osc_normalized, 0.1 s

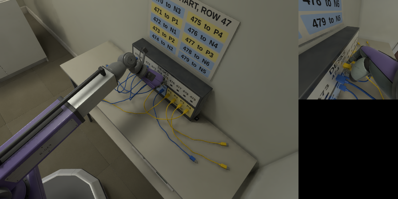R 824 153 161, 58 17 -80, 29 -96 1, 0, tips 12 38 120, 15 69 123, 7 33 70, -8 29 64, -17 31 57. Base. Camera 419 -312 873, 33 46 -82, 85 -52 5

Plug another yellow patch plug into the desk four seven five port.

[0.000, 0.000, 0.000, 0.000, 0.000, 0.000, 0.76, 0.006, -0.011, 0.002, 0.000, 0.000, 0.000, -0.003, 0.006, 0.027, -0.003, 0.003, 0.021, 0.000, 0.000, 0.000, 0.000, 0.000, 0.000]
